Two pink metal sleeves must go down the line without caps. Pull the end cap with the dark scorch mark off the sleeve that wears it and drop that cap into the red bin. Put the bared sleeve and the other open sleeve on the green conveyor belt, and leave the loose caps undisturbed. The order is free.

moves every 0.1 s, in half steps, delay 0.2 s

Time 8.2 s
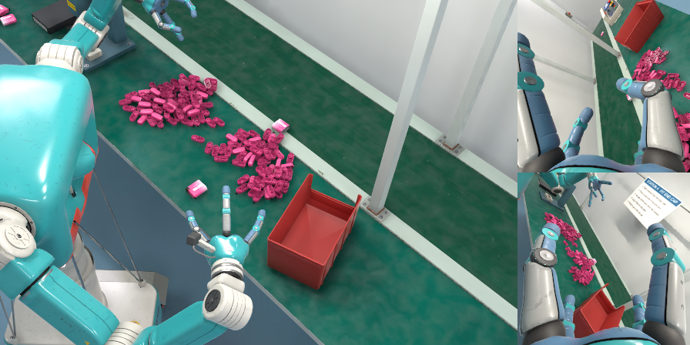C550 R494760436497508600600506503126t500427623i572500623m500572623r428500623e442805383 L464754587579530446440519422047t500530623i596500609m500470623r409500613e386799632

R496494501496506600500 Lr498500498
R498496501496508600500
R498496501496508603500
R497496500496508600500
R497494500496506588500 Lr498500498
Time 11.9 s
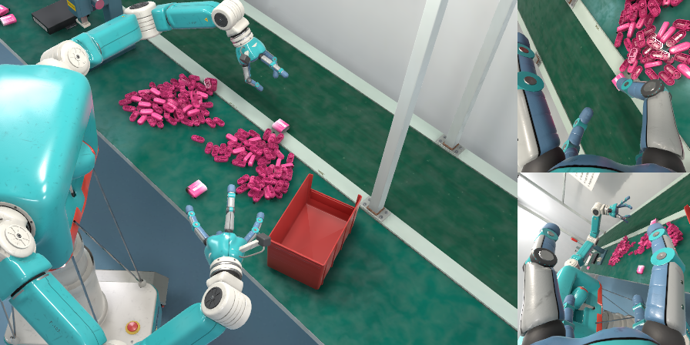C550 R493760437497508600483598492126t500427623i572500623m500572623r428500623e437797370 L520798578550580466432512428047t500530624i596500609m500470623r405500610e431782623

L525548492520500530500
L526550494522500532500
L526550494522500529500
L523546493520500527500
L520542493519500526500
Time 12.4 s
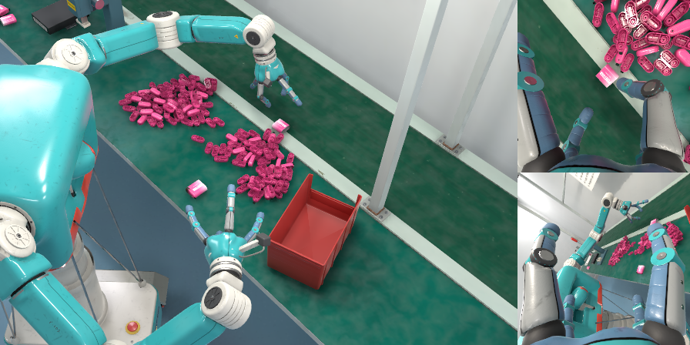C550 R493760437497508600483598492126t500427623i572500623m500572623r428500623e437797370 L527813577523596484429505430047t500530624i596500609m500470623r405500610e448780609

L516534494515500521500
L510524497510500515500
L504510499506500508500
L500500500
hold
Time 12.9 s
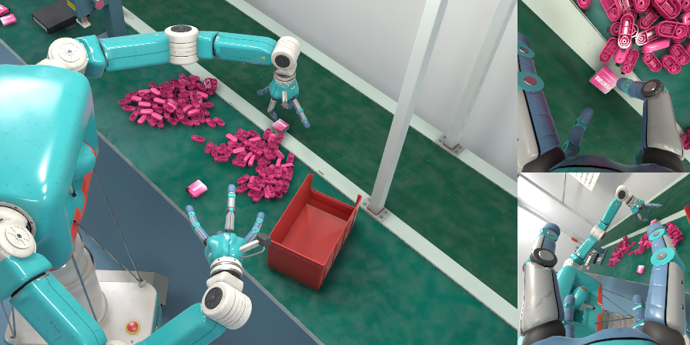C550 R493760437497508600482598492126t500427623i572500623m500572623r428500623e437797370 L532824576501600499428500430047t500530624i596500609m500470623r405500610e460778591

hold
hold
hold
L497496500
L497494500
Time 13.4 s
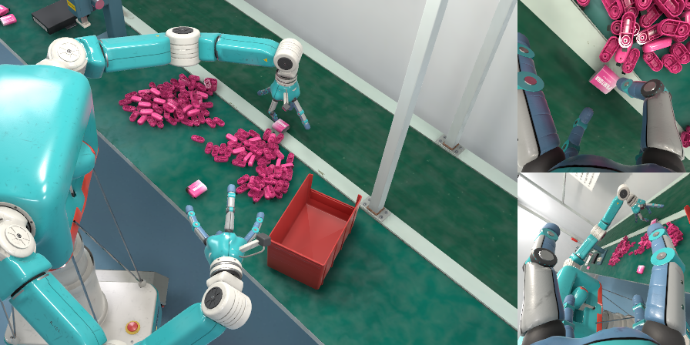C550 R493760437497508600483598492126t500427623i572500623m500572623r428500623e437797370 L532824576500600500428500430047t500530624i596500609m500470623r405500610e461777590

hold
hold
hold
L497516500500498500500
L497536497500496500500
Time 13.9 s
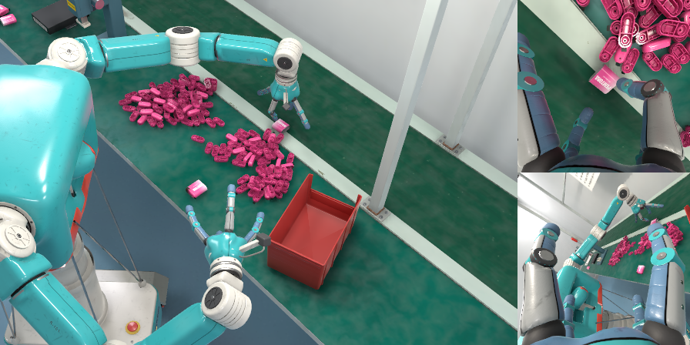C550 R493760437497508600483598492126t500427623i572500623m500572623r428500623e437797370 L532824576500600500428500430047t500530624i596500609m500470623r405500610e461777590

L497542497
L499538498
L497534500
L497528500
L498516501
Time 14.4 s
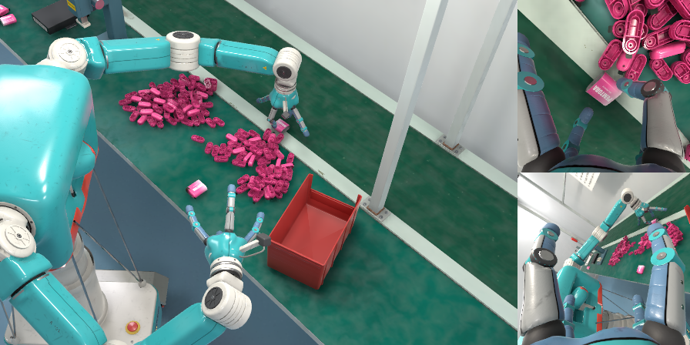C550 R493760437497508600483598492126t500427623i572500623m500572623r428500623e437797370 L532833575500600500430500429047t500530624i596500609m500470623r405500610e460781589

L500502500
hold
Lt500495499m500504500r498500498
Lt500494499
Lt500494500m500505500
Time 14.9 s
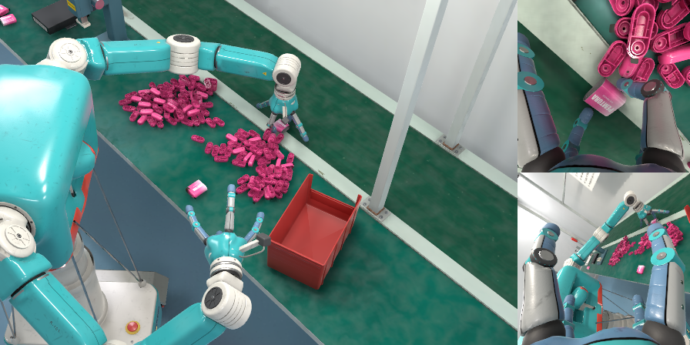C550 R493760437497508600483598492126t500427623i572500623m500572623r428500623e437797370 L532837575500600500430500429047t500530624i596500609m500470623r405500610e460783588

Lm500505500
Lt500492497i499500501m500512496r499500499
Lt500481490i495500504m500527486r501500501
Lt500475485m500534478r504500503
L497498500500498500500t500480489i495500504m500529483r506500504
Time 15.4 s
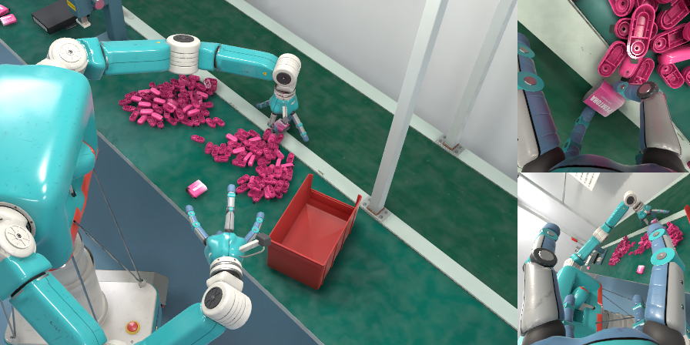C550 R493760437497508600483598492126t500427623i572500623m500572623r428500623e437797370 L532837575500600500430500429036t500525623i596500609m500475623r406500610e460783588

Lt500481490i495500504m500529483r506500505
Lt500480490i495500504m500531482r506500504
Li494500504m500532481r506500504
L497496500i494500504
L498480501i494500504m500531481r505500503
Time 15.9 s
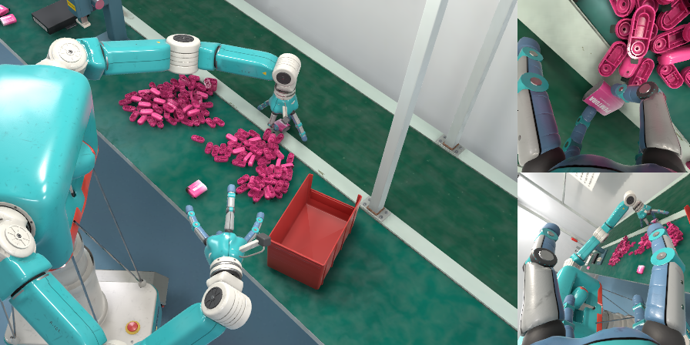C550 R493760437497508600483598492126t500427623i572500623m500572623r428500623e437797370 L532837575500600500430500428031t500521621i589500615m500477622r413500616e460783589

L498462504t500481491i494500503m500530483r505500503
L497454515t500482491m500528484e496488511
L494462534t500483492m500527485
L492486559t500484492i496500502m500526486
L489506577t500485493i496500502m500525487
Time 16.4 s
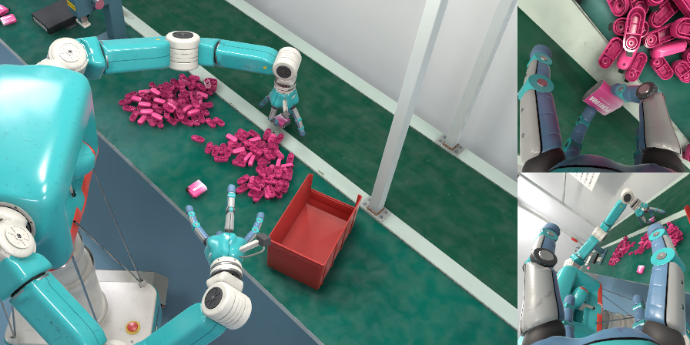C550 R493760437497508600483598492126t500427623i572500623m500572623r428500623e437797370 L531831577500600500430500428031t500521622i580500620m500477622r420500620e460781590

L489514580t500486493m500524488
L491512573m500523488
L492510559t500486494m500523489
L494508542t500487494
L495502522
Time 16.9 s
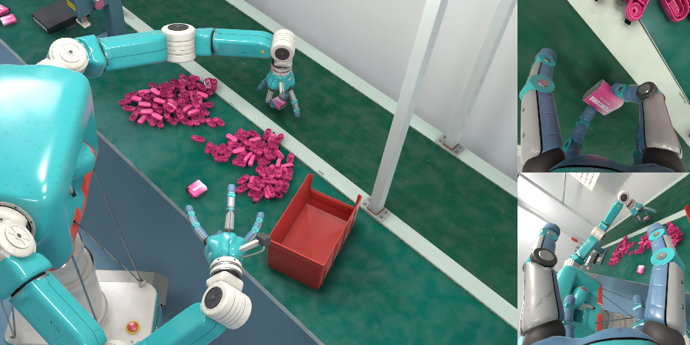C550 R493760437497508600483598492126t500427623i572500623m500572623r428500623e437797370 L529832596500600500430500428031t500521622i576500622m500477622r421500621e457780597

Lt500489495m500517492
Lt500513506i516500491m500483508r485500490
Lm500479510
Lt500514506i514500491
Lt500505501i507500495
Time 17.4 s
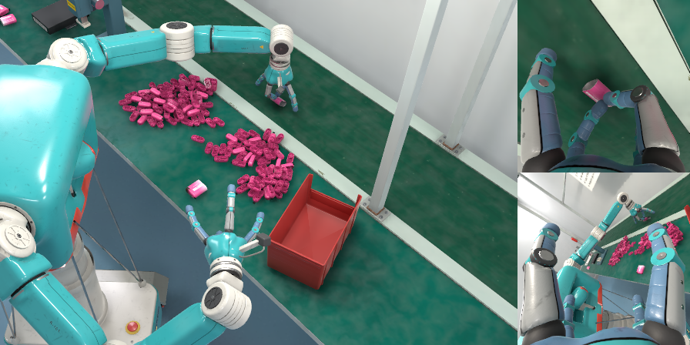C550 R493760437497508600483598492126t500427623i572500623m500572623r428500623e437797370 L529833601500600500430500428001t500510618i578500621m500495615r419500620e456780598

Lt500501500i504500497r496500496
hold
R497496500 Li504500497r497500497
R497486500e500492503 L499488498e500488500
R497472500e498476501 L499472498e499468498
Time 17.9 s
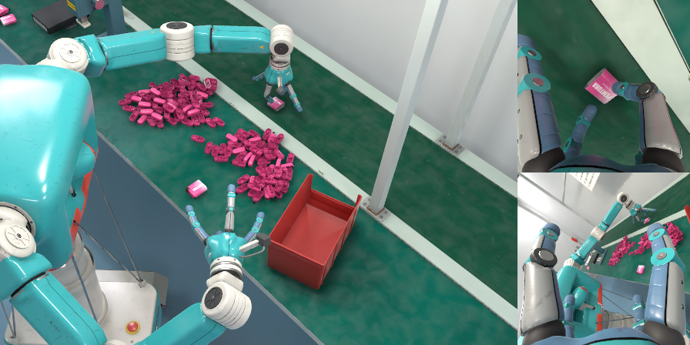C550 R493760437497508600483598492126t500427623i572500623m500572623r428500623e437797370 L529833601500600500430500428033t500523623i593500612m500477623r407500611e456780598

R496460501e497460500 L498456501e499452498
R496450501e500454500 L498448501i501500499e499446498
R497452500e501456502 L498452501e500452497
R499460498e498462501 L497462500e499460496
R499466498e497464503 L499466498e499464493
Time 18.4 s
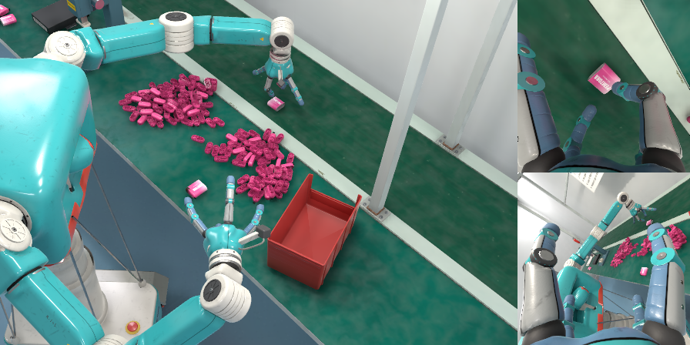C550 R493751437497508600483598492126t500427623i572500623m500572623r428500623e437789370 L529825601500600500430500428033t500523623i596500609m500477623r406500611e456770598

R498464501e497464503 L499464498e501462492
R498460501e497462503 L500460500e500458494
R497466500e497466503 L498464501e500462494
R497468500e497466503 L497466500e499464493
R498460501e497460503 L497462500e499460493
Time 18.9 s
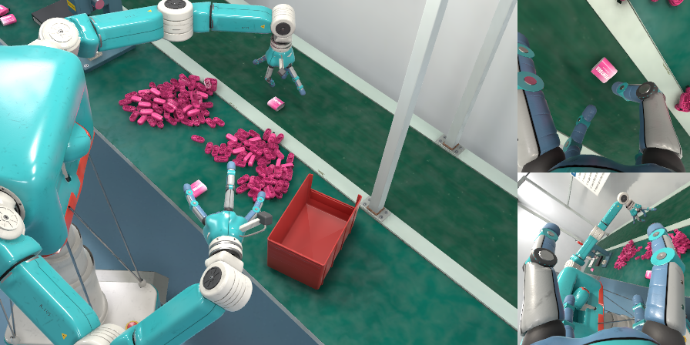C550 R493741437497508600482598492126t500427623i572500623m500572623r428500623e437778371 L529815601500600500430500428033t500523623i596500609m500477623r406500611e456759596

R498458501e498458501 L497460500e501456492
R497460500e498460501 L498460501e501456492
R499468498e496466501 L500468500e502462490
R499482498e496478501 L499482498e502474490
hold
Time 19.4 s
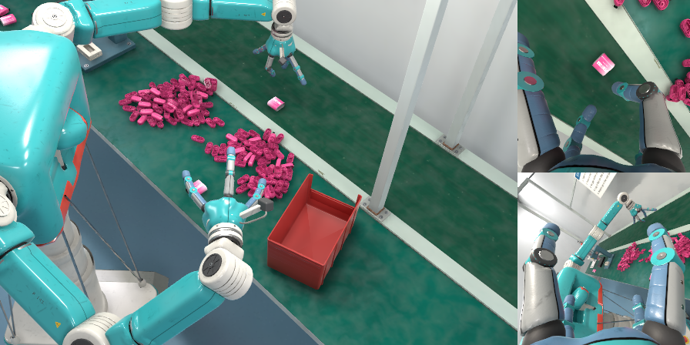C550 R493731437497508600483598492126t500427623i572500623m500572623r428500623e437768371 L529805601500600500430500428033t500523623i596500608m500477623r406500611e456747594

R498498501
hold
hold
hold
E491505
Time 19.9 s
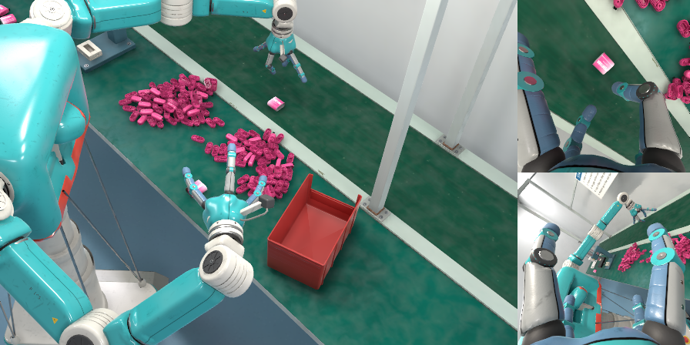C550 R493730437497508600482598492126t500427623i572500623m500572623r428500623e436765371 L529803601500600500430500428033t500523623i596500608m500477623r406500611e457744593

E467517
E435534
E407549
E394557
E401553
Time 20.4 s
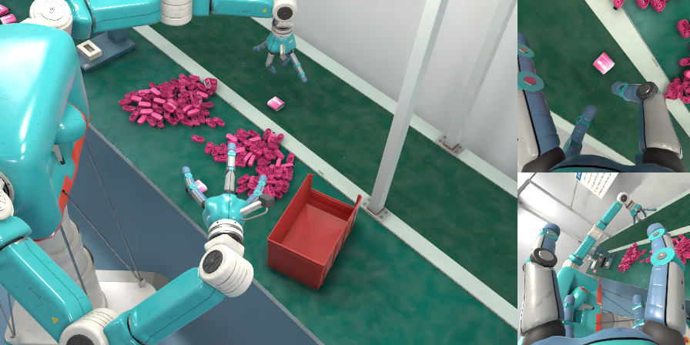C550 R493730437497508600483598492126t500427623i572500623m500572623r428500623e436765371 L529803601500600500430500428033t500523623i596500608m500477623r406500611e457744593

E427539
hold
hold
hold
hold
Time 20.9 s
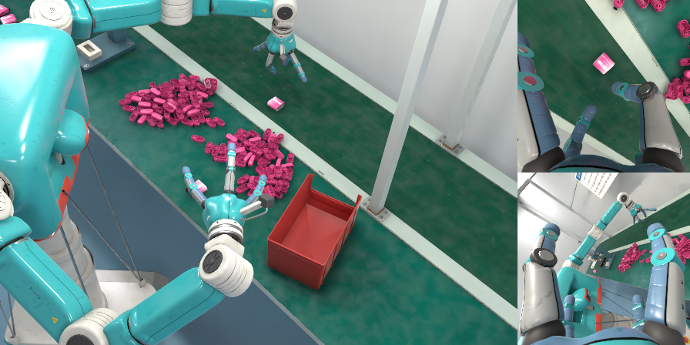C550 R493730437497508600483598492126t500427623i572500623m500572623r428500623e436765371 L529803601500600500430500428033t500523623i596500608m500477623r406500611e457744593

hold
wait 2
R490516508500502500500t500508500i492500500m500492500r508500500 L491498489497494495500t500509500m500491500
R483538518502506501500t500512500i488500500m500488500r512500500 L482500476495488488500t500512500m500489500
R473556530502510499500t500511500i489500500m500489500r511500500 L470500467492482483500t500510500
R470570535502510499500t500509499i490500499m500490499r510500499 L466500458489476480500
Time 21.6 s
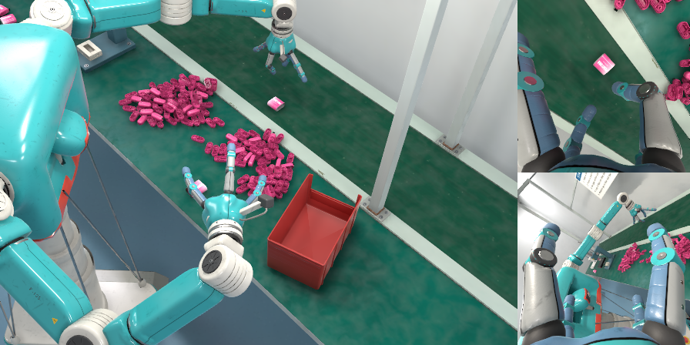C550 R493731437497508600482598492126t500429623i571500624m500571624r429500624e435766371 L528803600501600499432500427036t500525623i596500608m500475623r406500611e455744596

R469578537502512499500t500506500i490500500m500490500r510500500 L463500453487474478500
R469580539502512501500t500505500i489500500m500489500r511500500 L462502450487474478500
R466582541502512501500t500505500i488500500m500488500r512500500 L462502448487474478500
R466582541502512499500t500506500i489500500m500489500r511500500 L462500448488474476500
R466582541502512499500t500508500i490500500m500490500r510500500 L462500448487474478500
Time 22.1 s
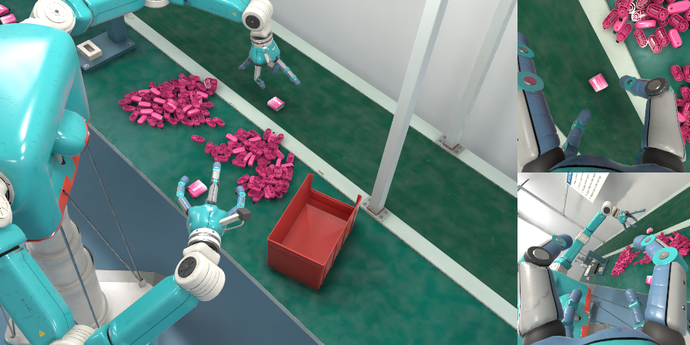C550 R485751447507506600482598496096t500444623i553500623m500553623r447500623e422782371 L520804589521598493450504414055t500535623i596500608m500466623r406500611e440746615

R466582541502512499500t500508500i495500500m500495500r505500500 L462502448487472478500
R466582541502512501500t500509500i496500500m500496500r504500500 L460502448487472478500
R467580539502512501500t500505500i499500500m500499500r501500500 L459504445487472480500
R467580539502512499500t500506499i486500497m500486497r514500497 L457506443488470484500
R469580539502512499500t500503500i499500500m500499500r501500500 L457508439487468486500
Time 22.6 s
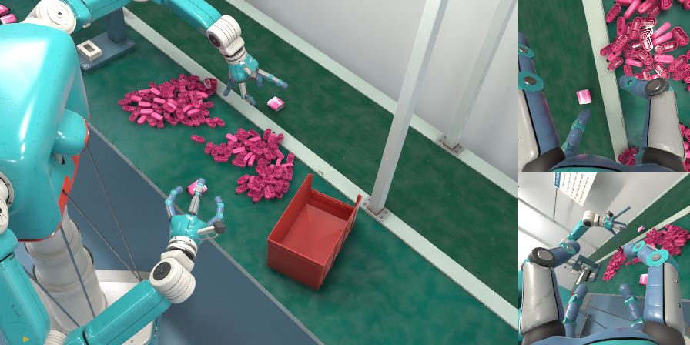C550 R477775458519503598483598500073t500455623i541500623m500541623r459500623e406798376 L510806574544589490474502403055t500535623i596500608m500466623r406500611e430747623

R471576538502512501500t500509499i488500498m500488498r512500498 L456510434488466491500
R472568534502510501500t500501500i506500501m500506501r494500501 L454510432489466495500
R476554527502508501500 L454512432490464499500
R484538521500506500500i507500501m500507501r493500501 L454516432490464506500
R491520510500504500500 L456518432490468514500
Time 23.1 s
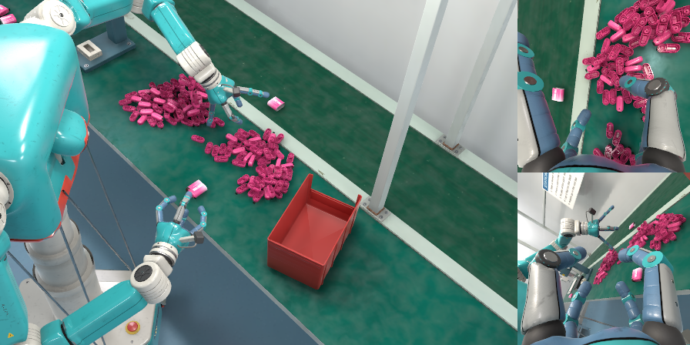C550 R469797469530500595483598505056t500463623i533500622m500533622r467500622e390808385 L499809557555583496504493400055t500535623i596500608m500466623r406500611e431758620

L459518437491470518500
L462518442492472523500
R499496502 L463520444493476527500
L466520449493478527500
L468518450493478527500
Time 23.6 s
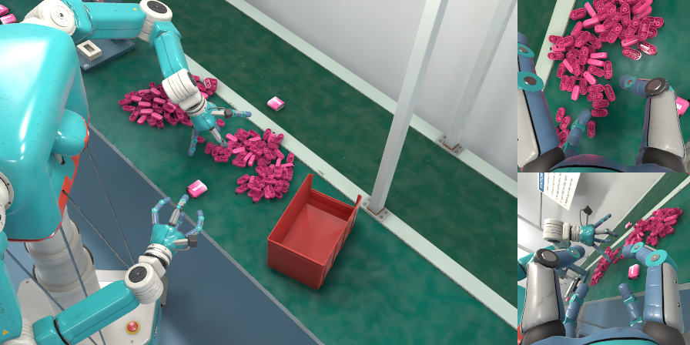C550 R466802471533500594483598506065t500461623i539500623m500539623r461500623e385810388 L487815540544590504535487407055t500535623i596500608m500466623r406500611e439771606

L468518450492478529500
L467520452492478529500
L469520454492480529500e515508461
R498496499 L472516457493482525500e515500469
L478512465495486519500e509506473
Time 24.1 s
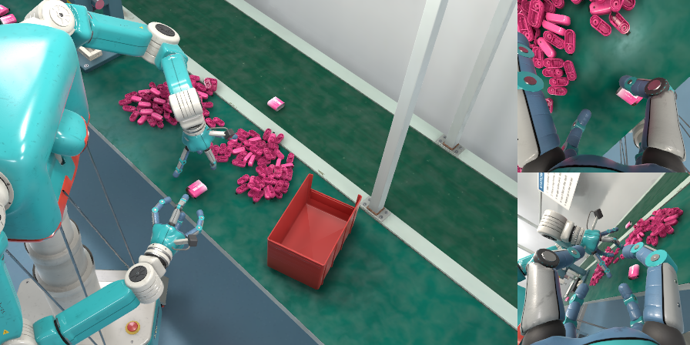C550 R467802472533500594483598506065t500461623i539500623m500539623r461500623e385810388 L478821527520598504555492417055t500535623i596500608m500466623r406500611e444779591

L483508477494490513500
L491502489496494507500
hold
hold
hold
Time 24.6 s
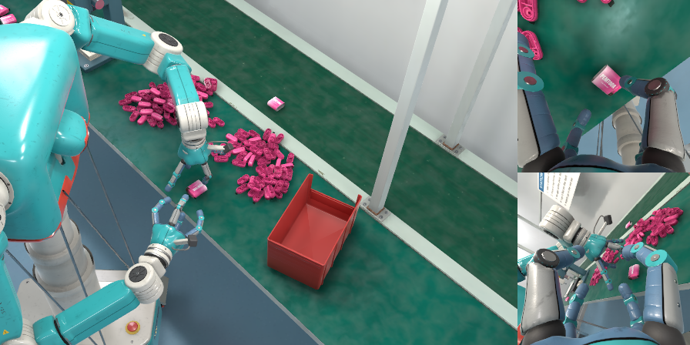C550 R466802471533500594483598506065t500461623i539500623m500539623r461500623e385810388 L472825518500600500567500426055t500535623i596500608m500466623r406500611e446780585

hold
hold
R501498498
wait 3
L502518499t500498500m500502500r498500498
L505538497t500494498i498500502m500509498r499500499
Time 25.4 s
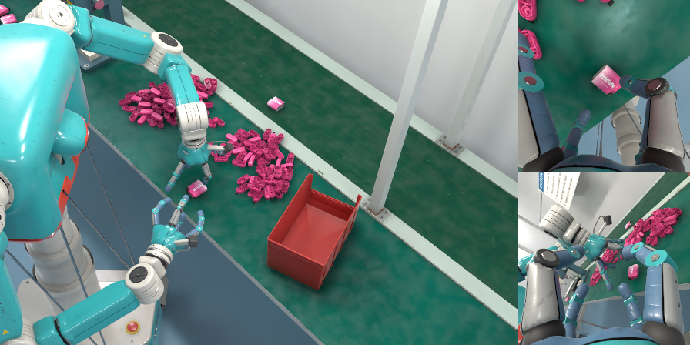C550 R467802471533500594483598506065t500461623i539500623m500539623r461500623e385810388 L472825518500600500567500425055t500535623i596500608m500466623r406500611e446780585

L505542497t500498500i499500500m500503500r498500498
L503538497t500493499i497500502m500510498r499500499
L501534498500498500500t500500501i500500499m500501501r497500497
L498530499t500501501i502500498m500497501
L498516499i502500498
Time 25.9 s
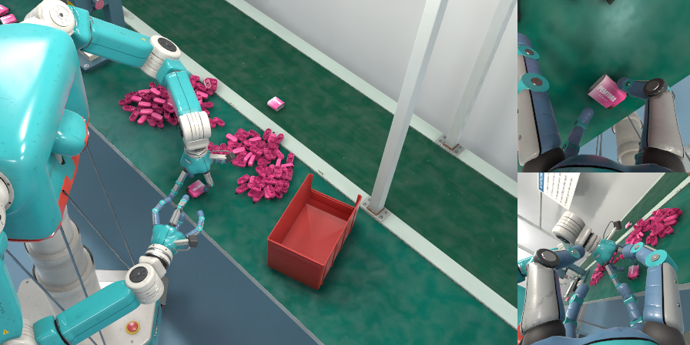C550 R467802471533500594483598506065t500461623i539500623m500539623r461500623e385810388 L473834517500600500567500426046t500531622i594500611m500471622r407500612e444783584

hold
hold
Lt500496500i505500495m500504500
Lt500495500
Lt500495500
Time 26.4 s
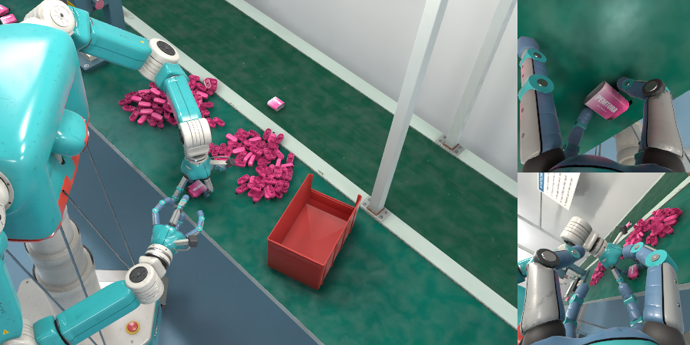C550 R467802471533500594483598506065t500461623i539500623m500539623r461500623e385810388 L473839517500600500567500426049t500531623i591500613m500469623r408500612e443785583

Lt500499500m500501500
Lt500495498i504500497m500507498r497500497
Lt500498500i504500496m500503500r496500496
Lt500495499i503500497m500506499r497500497
Lt500491497i499500501m500512496r499500499
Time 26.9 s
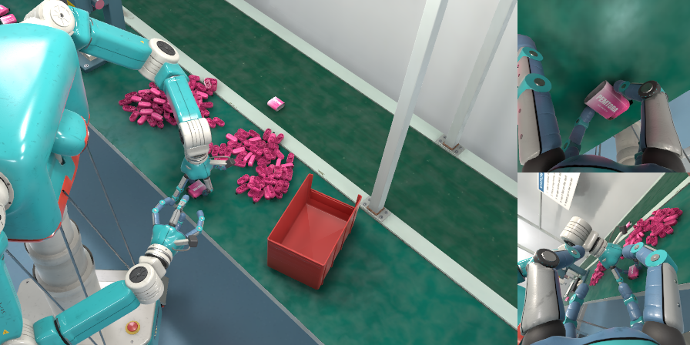C550 R467802471533500594483598506065t500461623i539500623m500539623r461500623e385810388 L473839517500600500567500426039t500526623i593500612m500473623r408500612e443785583

Lt500486494i495500504m500519492r502500501
Lt500489495m500516493r504500503
Lt500490496i495500504m500515494r504500503
Lt500491497i495500504m500513495
Li494500504r501500501
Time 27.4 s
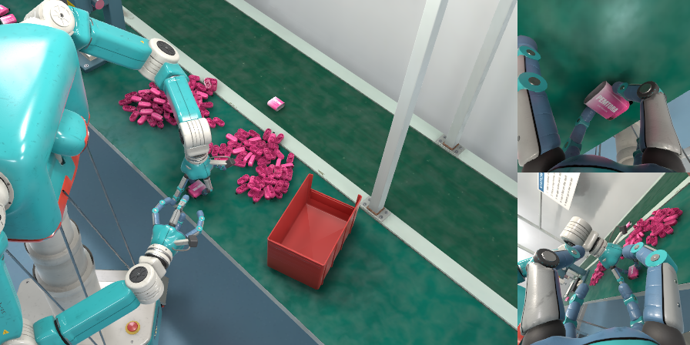C550 R467802471533500594483598506065t500461623i539500623m500539623r461500623e385810388 L473839517500600500567500426035t500524622i591500613m500475623r413500616e443785583

L500492500
L500472500t500491497i495500503m500512496
L500450500t500492497i494500503m500511496
L500434500499498498500t500493497i494500503m500510496
L502426501496494493500t500494498i495500503m500509497
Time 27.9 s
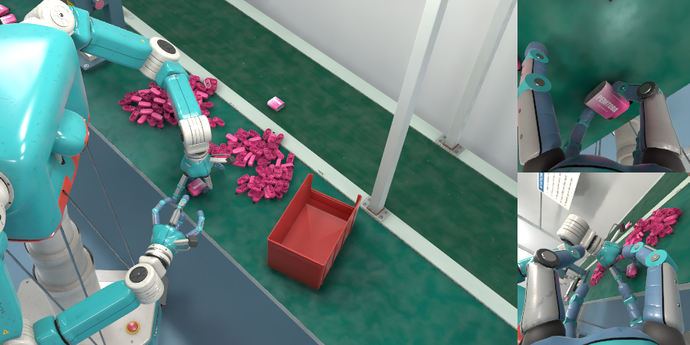C550 R467802471533500594483598506065t500461623i539500623m500539623r461500623e385810388 L473835517500600500567500426035t500524623i584500618m500475623r415500618e444784583

L506428502491488487500i496500502m500508497
L508438500487482480500i498500501r499500499
L511448499485478477500i499500500e488502520
R501496504 L511454499485478477500t500494498i501500499
R506496522 L511458499484478475500r501500501
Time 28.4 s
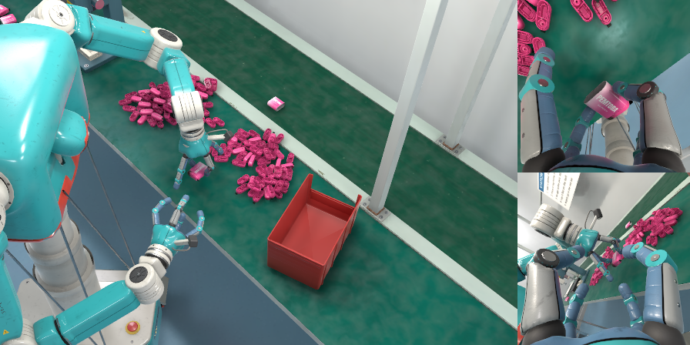C550 R467802471533500594483598506065t500461623i539500623m500539623r461500623e385810388 L475818517513599493574485434036t500524623i577500621m500475623r415500618e446779588

R513496543 L510464501484476475500r503500501
R521498562 L510466501483476477500
R524498573 L511466499483478477500r501500500
R525496575 L511466499485480477500r503500502
R523496568 L510468501487480478500
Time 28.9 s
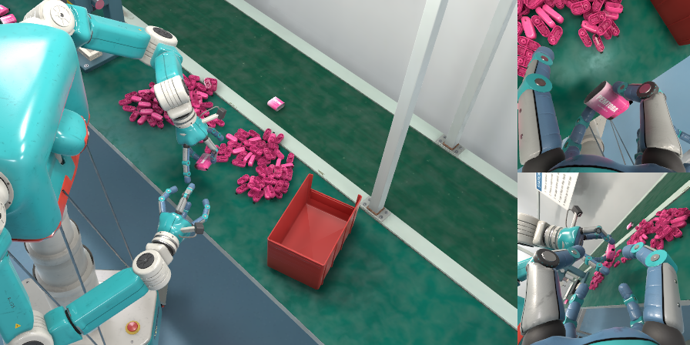C550 R470803480533500595483598506065t500461623i539500623m500539623r461500623e391811393 L478809516535592484580462454036t500524623i578500620m500475623r418500619e442780592

R522496566 L506476500488484482500
R520496563 L504482499491490487500
R516496554 L502488501496494493500r500500499
R514496539 L500494500
R506496522
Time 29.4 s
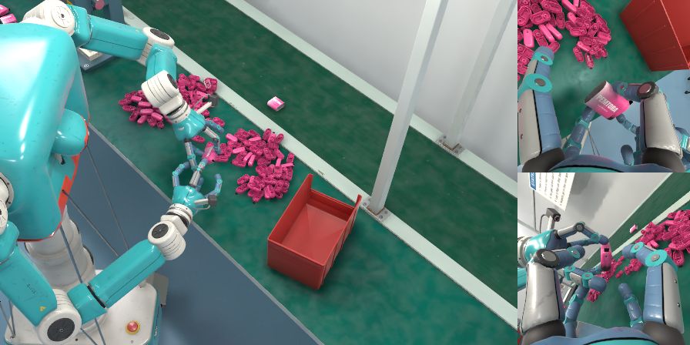C550 R477802501533500595484598506065t500461623i539500623m500539623r461500623e402812406 L482801516554582481577443473036t500524623i578500620m500475623r420500620e440783593

Lr501500500
hold
hold
hold
R503502513504496499500t500504500i496500500m500496500r504500500
R506506524507494498500t500510500i495500500m500495500r505500500
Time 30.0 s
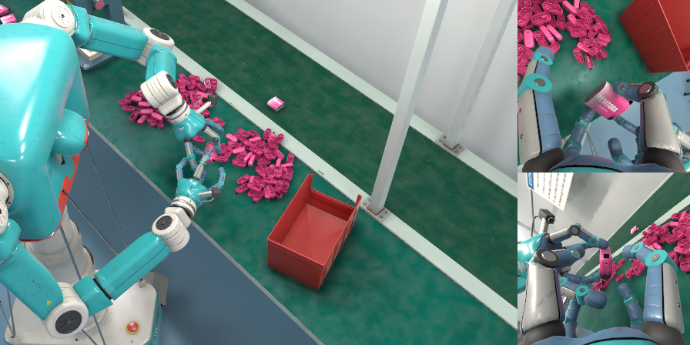C550 R478802505533500594484598506065t500461623i539500623m500539623r461500623e405811410 L482801516554582481577442473036t500524623i578500620m500475623r421500620e440783593

R505504520505496497500t500505500i495500500m500495500r505500500
Rt500504500i495500500m500495500r505500500
Rt500503500i495500500m500495500r505500500
Ri495500499m500495499r505500499
Rt500514496i480500493m500480493r520500493
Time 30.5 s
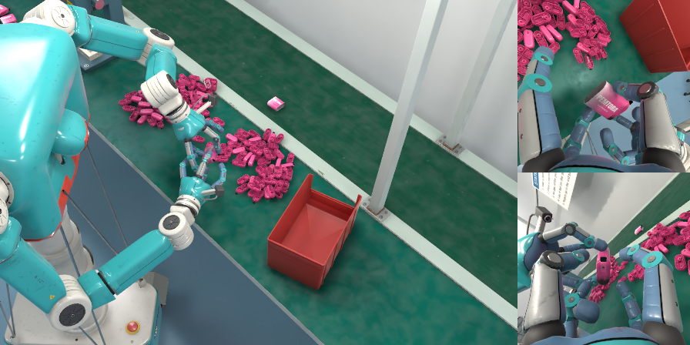C550 R479804508530496595485598509053t500468623i534500623m500534623r466500623e406812414 L482801516554582481577442473036t500524623i578500620m500475623r421500620e440783593

Rt500504500i495500500m500495500r505500500
R496496499t500503501i498500501m500498501r502500501
R496496499500502500500t500500502i501500503m500501503r499500503
Rt500503501i498500501m500498501r502500501
Rt500505500i496500500m500496500r504500500
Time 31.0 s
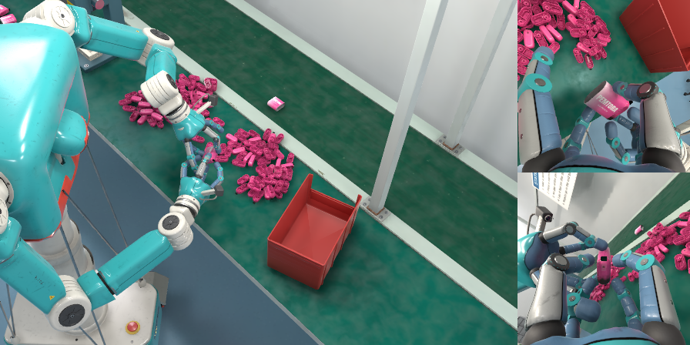C550 R479804508530496595485598509036t500475623i524500622m500524622r476500622e406812414 L482801516554582481577442473036t500524623i578500620m500475623r421500620e440783593

Rt500505500i495500500m500495500r505500500
Rt500505500i495500500m500495500r505500500
Rt500505500i496500500m500496500r504500500
Rt500501500i495500500m500499500
Rt500509496i487500494m500486494r513500494
